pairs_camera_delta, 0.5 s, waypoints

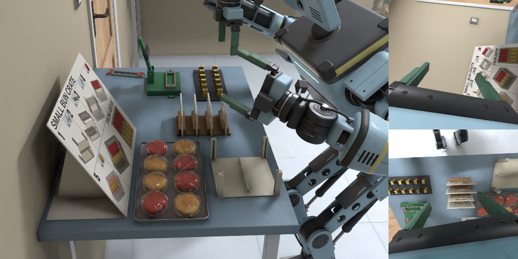R 101 -259 1403, -1 86 51, 24 50 -83, 110. L 91 -119 1048, -81 -50 30, -27 77 57, 110. Base. Camera 756, 1 -86 -51

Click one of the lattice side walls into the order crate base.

R: position x=+0 y=+0 z=+0 | L: position x=-37 y=-22 z=+105 rotation rx=-26.4 ry=+7.9 rz=+25.7 | base forward=+0 left=+0 turn_left=+0.0
